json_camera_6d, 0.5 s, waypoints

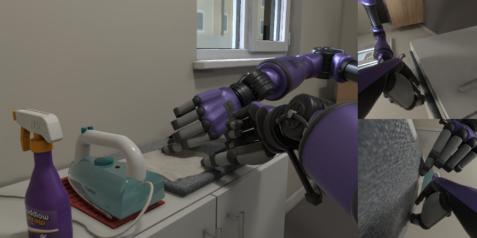R -21 78 971, -85 44 28, -21 20 -96, 23, tips 26 47 217, 27 116 219, 11 77 130, -18 71 116, -37 69 104. L 99 103 850, -77 34 54, -52 17 -84, 23, tips 25 -47 217, 26 -116 219, 11 -76 130, -17 -70 116, -37 -68 104. Camera 1112, -1 -98 -20
{"right": {"position": [-0.021, 0.078, 0.971], "rotation": [0.476, 0.876, 0.079, -0.209, 0.200, -0.957], "gripper": 0.023, "thumb": [0.026, 0.047, 0.217], "index": [0.027, 0.116, 0.219], "middle": [0.011, 0.077, 0.130], "ring": [-0.018, 0.071, 0.116], "little": [-0.037, 0.069, 0.104]}, "left": {"position": [0.099, 0.103, 0.850], "rotation": [0.380, 0.924, -0.043, -0.518, 0.174, -0.838], "gripper": 0.023, "thumb": [0.025, -0.047, 0.217], "index": [0.026, -0.116, 0.219], "middle": [0.011, -0.076, 0.130], "ring": [-0.017, -0.070, 0.116], "little": [-0.037, -0.068, 0.104]}}

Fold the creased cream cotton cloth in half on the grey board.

{"right": {"position": [-0.021, 0.079, 0.971], "rotation": [0.476, 0.876, 0.079, -0.207, 0.199, -0.958], "gripper": 0.024, "thumb": [0.027, 0.047, 0.218], "index": [0.027, 0.117, 0.219], "middle": [0.011, 0.076, 0.130], "ring": [-0.018, 0.071, 0.115], "little": [-0.037, 0.069, 0.104]}, "left": {"position": [0.099, 0.103, 0.850], "rotation": [0.380, 0.924, -0.042, -0.517, 0.175, -0.838], "gripper": 0.024, "thumb": [0.027, -0.047, 0.217], "index": [0.027, -0.117, 0.219], "middle": [0.011, -0.076, 0.130], "ring": [-0.017, -0.070, 0.115], "little": [-0.037, -0.068, 0.105]}}
